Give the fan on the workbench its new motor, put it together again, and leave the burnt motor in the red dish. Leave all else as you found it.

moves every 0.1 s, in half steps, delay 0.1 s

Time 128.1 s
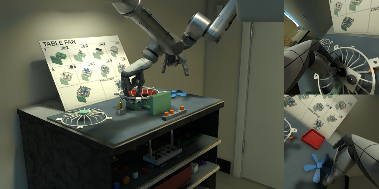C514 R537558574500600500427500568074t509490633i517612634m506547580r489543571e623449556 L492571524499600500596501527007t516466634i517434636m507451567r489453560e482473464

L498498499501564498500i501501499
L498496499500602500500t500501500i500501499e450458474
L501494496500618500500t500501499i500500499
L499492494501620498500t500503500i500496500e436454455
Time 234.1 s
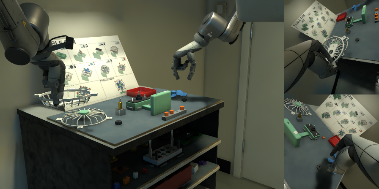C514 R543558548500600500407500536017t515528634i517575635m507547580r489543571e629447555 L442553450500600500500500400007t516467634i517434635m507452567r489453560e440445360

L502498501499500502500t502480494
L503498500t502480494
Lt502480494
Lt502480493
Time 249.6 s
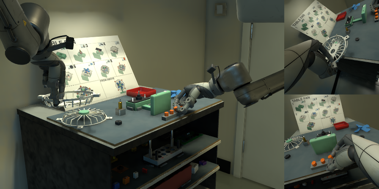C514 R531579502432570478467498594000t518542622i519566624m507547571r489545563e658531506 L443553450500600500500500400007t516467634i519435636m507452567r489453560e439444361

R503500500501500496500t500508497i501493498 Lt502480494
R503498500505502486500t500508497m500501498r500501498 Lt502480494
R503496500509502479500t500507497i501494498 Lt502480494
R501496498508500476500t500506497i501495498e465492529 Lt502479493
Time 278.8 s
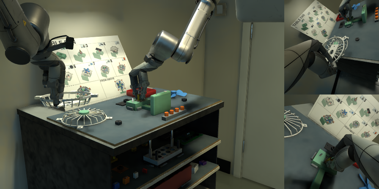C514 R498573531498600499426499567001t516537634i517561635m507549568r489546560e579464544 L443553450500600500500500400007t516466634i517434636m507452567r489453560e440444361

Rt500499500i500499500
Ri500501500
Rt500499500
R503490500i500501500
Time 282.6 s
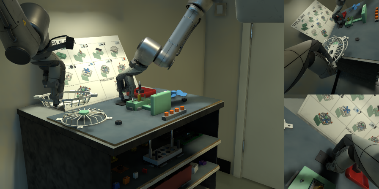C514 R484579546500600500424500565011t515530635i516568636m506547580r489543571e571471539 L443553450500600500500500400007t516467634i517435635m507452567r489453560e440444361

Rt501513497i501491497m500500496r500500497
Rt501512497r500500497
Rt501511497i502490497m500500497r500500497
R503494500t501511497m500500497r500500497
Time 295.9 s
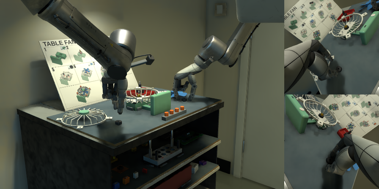C514 R544580548500600500405500531018t515527634i516574636m507547580r489544571e631470554 L481569482500600500538500407019t514474634i516425635m507454580r489456571e440468406

R500498497500498500500i501494500
Rt501504500i501494500
Rt500503500i500494500
Rt500503500i500494500
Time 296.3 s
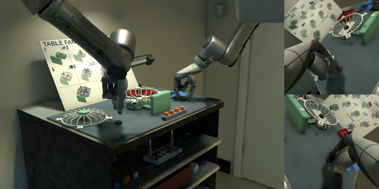C514 R544580548500600500405500530009t515532634i517568636m507547580r489544571e631470554 L481569482500600500538500407019t514474634i516425635m507454580r489456571e440468406

Rt499500500i500497499
Rt500505499i501494498m500500499r500500499
Rt501510497i502491496m500500497r500500497
R501496498t501513496i502489496
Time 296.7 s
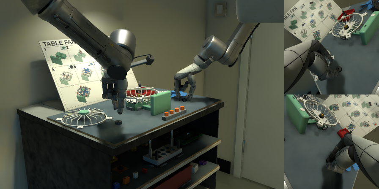C514 R544580548500600500405500530008t515532634i517565636m507547580r489544571e631470554 L481569482500600500538500407019t514474634i516425635m507454580r489456571e440468406

R501478498t501512497m500500497r500500497e489478504
R500456497t501511497m500500497r500500497
R497434498500496500500t501511497m500500497r500500497
R492422494500492500500t501511497m500500497r500500497
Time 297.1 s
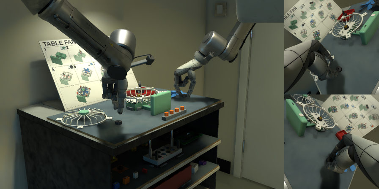C514 R544574548500600500405500530007t516533634i517565635m507547575r489544567e630465555 L481569482500600500538500407019t514474634i516425635m507454580r489456571e440468406

R476416492501488498500t501511497i501489497m500500497r500501497
R457424484501486498500t501511497m500500497r500501497
R424452477500486500500t501511497m500500497r500501497e419454500
R399482467498484499500t501511497m500500497r500501497e390482496
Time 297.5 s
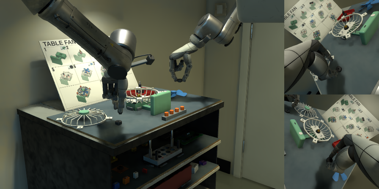C514 R537558546499600501402499522007t516533634i517565635m507548572r489545563e627450556 L481569482500600500538500407019t514474634i516425635m507454580r489456571e440468406

R386496465500484497500t501511497m500500497e382500490
R387498463500486500500t501511497m500501497r500501499e385506482
R399502467502486501500t501511497
R420512473502488501500t501511497
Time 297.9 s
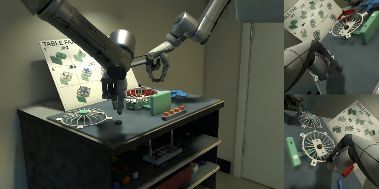C514 R516558540501600500401501512007t516533634i517565635m507548569r489546560e604448554 L481569482500600500538500407019t514474634i516425635m507454580r489456571e440468406

R452528481502492501500t501511497
R481538493500496503500t501511497
R497528498t501511497
Rt501511497
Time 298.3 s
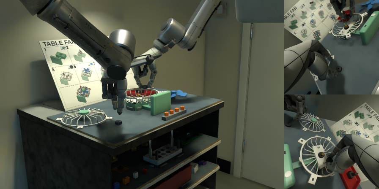C514 R503564536500600500400500505007t516533634i517565635m507549568r489546560e592454551 L481569481500600500538500407019t514474634i516425635m507454580r489456571e440468406

Rt501511497
Rt501511497
Rt501511497
Rt501511497
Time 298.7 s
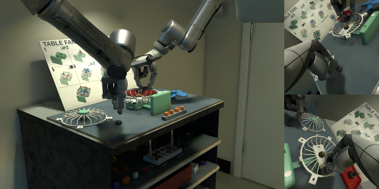C514 R503565536500600500400500505007t516533634i517565635m507549568r489546560e592456551 L481569482500600500538500407019t514474634i516425635m507454580r489456571e440468406

R503502500t501511497
R502506501t501511497
R502508501t501512497
R503508500t501512497
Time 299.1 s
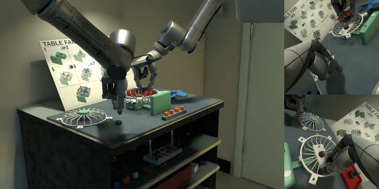C514 R503566536500600500400500505007t516533634i517565635m507549568r489546560e592457551 L481569482500600500538500407019t514474634i516425635m507454580r489456571e440468406

R503510500t501511497
R500510500t500511497
R501508498t500511497
R501510498t500511497
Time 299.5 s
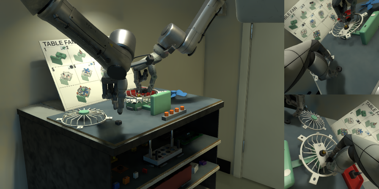C514 R503568537500600500400500505007t516533634i517565636m507549568r489546560e593459551 L481569482500600500538500407019t514474634i516425635m507454580r489456571e440468406

R503510500t500511497
R503510500t500511497
R503506500t500511497
Rt500511497
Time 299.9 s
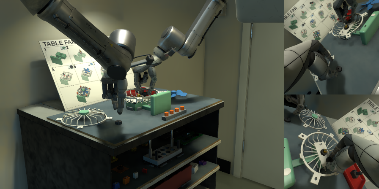C514 R503570537500600500400500505007t516533634i517565636m507549568r489546560e593461550 L481569482500600500538500407019t514474634i516425635m507454580r489456571e440468406

Rt500511497
R503500500t500511497
Rt500511497
R503500500500526500500t500512496i502488496
R501500498500572500500t500512496e470494490
R501498498500608500500t500513496
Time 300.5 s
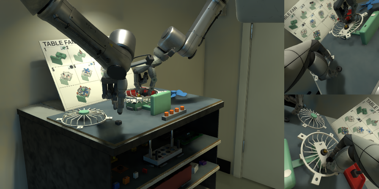C514 R503571536500600500401500512007t516533634i517565635m507549568r489546560e592462550 L481569482500600500538500407019t514474634i516425635m507454580r489456571e440468406

R503498500501620498500t500513496e438514472
R503500500501620498500t500514497e427524464
R503500500502620497500t500514496
R504498498502620497500t500513497e424542451
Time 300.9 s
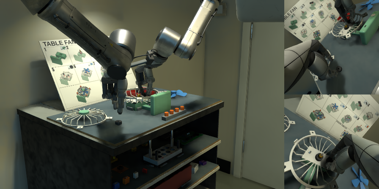C514 R503571537499600499442501582008t516532634i517563635m507549568r489546560e582464546 L481569482500600500538500407019t514474634i516425635m507454580r489456571e440468406

R502500497502622497500t500514496
R502500497502594497500t500514496e444538454
R504498495502548497500t501514496i502490497
Rt501513497
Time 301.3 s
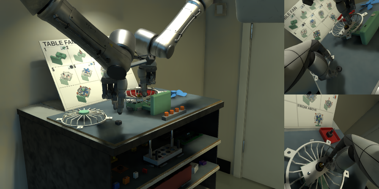C514 R504571537499600499514501599008t516532634i517564635m507549567r489546560e570472537 L481569481500600500538500407019t514474634i516425635m507454580r489456571e440468406

R501500498t500514496
Rt500513496
Rt500513496
Rt500507498i500494498
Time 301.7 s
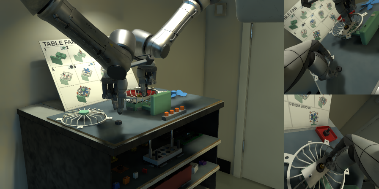C514 R504571537500600500526500597007t516533634i518564636m507549567r489546560e568472536 L481569481500600500538500407019t514474634i516425635m507454580r489456571e440468406

Rt500499500i500499500
R500498500500472500500i500501500
R500498500499426502500t500499500
R502498501499394502500t500499500e551460542
R504494501499382502500t500499500i500500499
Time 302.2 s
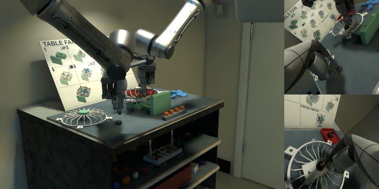C514 R503571537501600500501500600010t515531634i517567636m507549567r489546560e571470539 L481569481501600500538500407019t514474634i516425635m507454580r489456571e440468406

R506494499499380502500t500497500i500503500e568462543
R504494498499380502500t500497500e567468537
R504498498498378503500
R503502500496378502500t500501500i499503500m500499505r500498505
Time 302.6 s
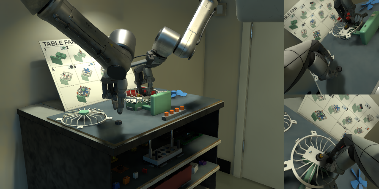C514 R503570536501600501424500565014t515528634i517569636m507549567r489546560e584461547 L481569482500600500538500407019t514474634i516425635m507454580r489456571e440468406

R509504502497406500500m500498508r500497507
R509502502497454500500r500497507
Rm500500503r500499506
Rm500500502
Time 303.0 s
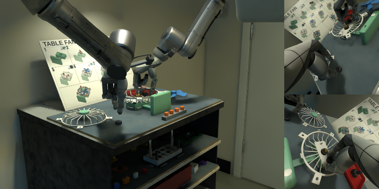C514 R504571536501600501400501506014t515529634i517572636m507547574r489543567e592461550 L481569482500600500538500407019t514474634i516425635m507454580r489456571e440468406

R501496498499500502500m499500502
Rm499500502
Rm500500502r500500501
Rt501503500i500496500m500501504
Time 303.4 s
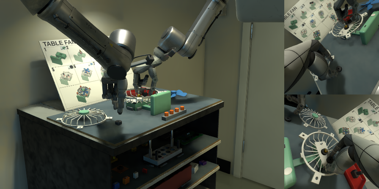C514 R504571536500600500400500505014t515529634i517572636m507546577r489543571e593462550 L481569482500600500538500407019t514474634i516425635m507454580r489456571e440468406

R500498500t501504500i500494500
Rt501504500i500494500
Rt500503501i500494500
R501498498500502500500t499500500i500498499
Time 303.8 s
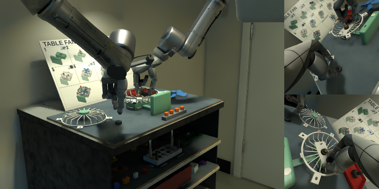C514 R503571537500600500400500505009t515532634i517567636m507547580r489543571e593462550 L481569482500600500538500407019t514474634i516425635m507454580r489456571e440468406

Rt500507498i501492497m500500499r500500499
R501500498500528500500t501514495i502486495m500500496r500500497e488500496
R501500498499574502500t502519494i503482494e470496490
R501498498500606500500t502518494m500500497r500500497
